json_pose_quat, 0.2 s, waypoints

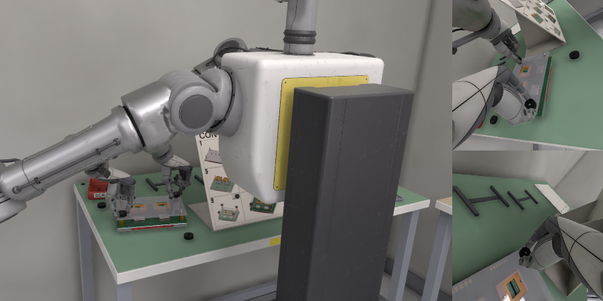R 506 80 60, 0 1 -100, 31 -95 -1, 7, tips 16 36 135, 17 73 135, 7 47 76, -11 43 68. L 441 268 61, 0 -1 -100, -40 92 0, 10, tips 15 -32 134, 17 -68 135, 7 -48 67, -11 -47 60. Base. Camera -638 564 589, 83 -48 -30, -49 -87 4
{"right": {"position": [0.506, 0.080, 0.060], "rotation": [0.007, -0.987, -0.159, -0.001], "gripper": 0.007, "thumb": [0.016, 0.036, 0.135], "index": [0.017, 0.073, 0.135], "middle": [0.007, 0.047, 0.076], "ring": [-0.011, 0.043, 0.068]}, "left": {"position": [0.441, 0.268, 0.061], "rotation": [0.001, 0.203, -0.979, 0.002], "gripper": 0.010, "thumb": [0.015, -0.032, 0.134], "index": [0.017, -0.068, 0.135], "middle": [0.007, -0.048, 0.067], "ring": [-0.011, -0.047, 0.060]}, "base": [0.000, 0.000, 0.000]}

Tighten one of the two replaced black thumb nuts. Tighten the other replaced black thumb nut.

{"right": {"position": [0.507, 0.077, 0.054], "rotation": [0.000, -1.000, -0.009, -0.002], "gripper": 0.000, "thumb": [0.019, 0.059, 0.128], "index": [0.019, 0.057, 0.131], "middle": [0.007, 0.047, 0.073], "ring": [-0.011, 0.044, 0.066]}, "left": {"position": [0.441, 0.269, 0.060], "rotation": [0.002, 0.056, -0.998, 0.003], "gripper": 0.000, "thumb": [0.017, -0.049, 0.129], "index": [0.019, -0.051, 0.130], "middle": [0.007, -0.048, 0.068], "ring": [-0.011, -0.046, 0.060]}}
